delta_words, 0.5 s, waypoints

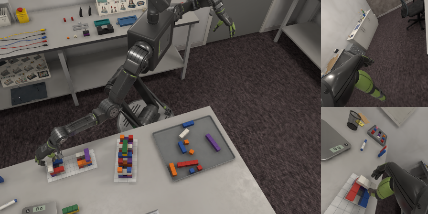R -523 1361 608, -1 100 -1, -94 -2 -35, 34, tips 15 23 124, 23 71 126, 7 71 125, -10 40 66, -21 39 60. L 471 1102 1419, 0 100 0, -91 0 42, 96, tips 15 12 123, 21 -106 124, 4 -106 125, -13 -107 122, -28 -104 102. Base. Camera 1469, 5 81 59, 100 -6 0

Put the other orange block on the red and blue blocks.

R right 184 up 60 away 2 ccw 19 open 51t500475500i500526500m500526500r500500500l500500500 L right 1 tipaway 0 B500500500
